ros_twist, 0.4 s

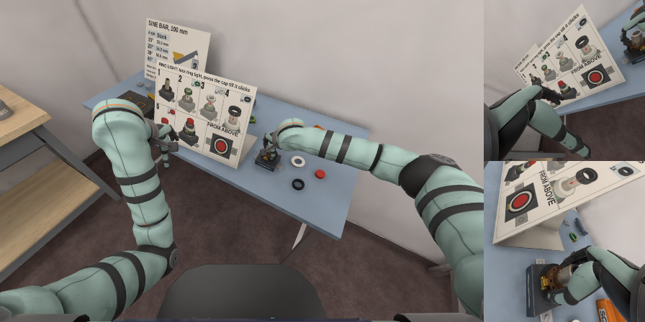R 549 -102 924, 0 0 -100, 98 22 0, 41, tips 13 12 104, 18 65 105, 4 65 105. L 432 193 1064, 0 0 -100, -100 0 0, 81, tips 13 10 103, 18 -89 104, 3 -90 105. Base. Head 0 50. Camera 91 -1 1462, 61 0 -79, 0 -100 0

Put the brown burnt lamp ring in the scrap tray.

right_twist: {linear: {x: -0.001, y: 0.000, z: 0.008}, angular: {x: 0.00, y: 0.00, z: 0.00}}
right_gripper: {position: 0.026}
right_thumb: {thumb_x: 0.000, thumb_y: 0.000, thumb_z: 0.000}
right_index: {index_x: 0.000, index_y: 0.000, index_z: 0.000}
right_middle: {middle_x: 0.000, middle_y: 0.000, middle_z: 0.000}
left_twist: {linear: {x: 0.000, y: 0.000, z: 0.000}, angular: {x: 0.00, y: 0.00, z: 0.00}}
left_gripper: {position: 0.081}
left_thumb: {thumb_x: 0.000, thumb_y: 0.000, thumb_z: 0.000}
left_index: {index_x: 0.000, index_y: 0.000, index_z: 0.000}
left_middle: {middle_x: 0.000, middle_y: 0.000, middle_z: 0.000}
cmd_vel: {linear: {x: 0.000, y: 0.000}, angular: {z: 0.000}}
head: {pan: 0.00, tilt: 0.00}
